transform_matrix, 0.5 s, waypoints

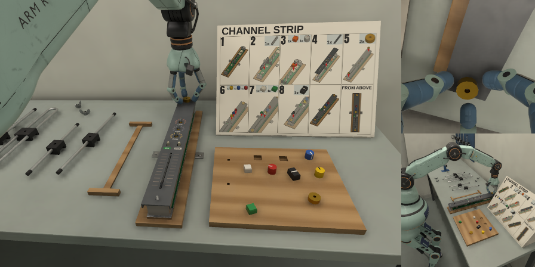R 634 102 58, 0 0 -100, -12 99 0, 34, tips 0 -25 147, 22 12 147, -21 13 146. Base. Camera -8 -226 404, 76 34 -56, 38 -92 -5
matrix: -0.993 -0.119 0.001 0.634 -0.119 0.993 0.002 0.102 -0.001 0.002 -1.000 0.058; gripper: 0.034; thumb: 0.000 -0.025 0.147; index: 0.022 0.012 0.147; middle: -0.021 0.013 0.146
base: 0.000 0.000 0.000

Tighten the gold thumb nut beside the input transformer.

matrix: -0.993 -0.117 0.001 0.634 -0.117 0.993 0.002 0.102 -0.002 0.001 -1.000 0.057; gripper: 0.016; thumb: 0.000 -0.015 0.147; index: 0.014 0.008 0.147; middle: -0.014 0.008 0.147
